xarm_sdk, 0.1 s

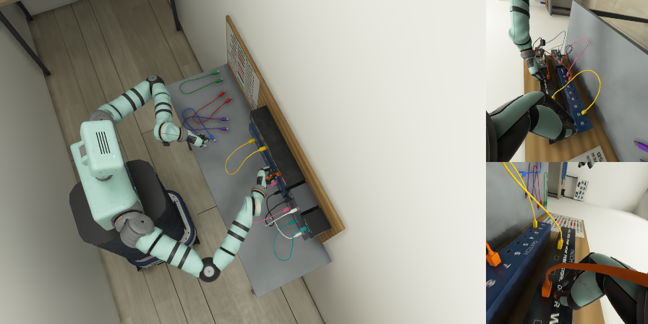R 641 -223 1111, 86 5 -51, 11 95 28, 5, tips 13 25 104, 14 48 105, 6 37 62. L 440 56 1098, 62 35 -71, -49 87 0, 0, tips 13 -32 105, 14 -47 106, 5 -37 62. Base. Camera 287 -608 2576, 16 31 -94, 91 -42 2
right.set_servo_cartesian([641.1, -222.8, 1111.3, 151.4, 54.4, 149.6])
right.set_gripper_position(47)
right.move_thumb(12.8, 25.2, 104.0)
right.move_index(13.6, 47.7, 105.0)
right.move_middle(5.6, 36.9, 62.0)
left.set_servo_cartesian([440.5, 55.7, 1098.0, 179.9, 45.2, -151.0])
left.set_gripper_position(0)
left.move_thumb(12.5, -31.9, 104.9)
left.move_index(13.8, -46.8, 105.6)
left.move_middle(5.1, -36.6, 62.1)
base.move(0.0, 0.0, 0.0)

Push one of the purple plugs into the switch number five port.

right.set_servo_cartesian([639.2, -208.4, 1116.2, 146.9, 56.8, 147.9])
right.set_gripper_position(25)
right.move_thumb(12.8, 28.2, 105.0)
right.move_index(13.6, 46.7, 106.0)
right.move_middle(4.6, 36.8, 62.1)
left.set_servo_cartesian([440.3, 55.7, 1098.1, 179.8, 45.1, -151.0])
left.move_thumb(12.7, -31.9, 104.9)
left.move_middle(5.3, -36.6, 62.5)
base.move(0.2, 0.0, 0.0)
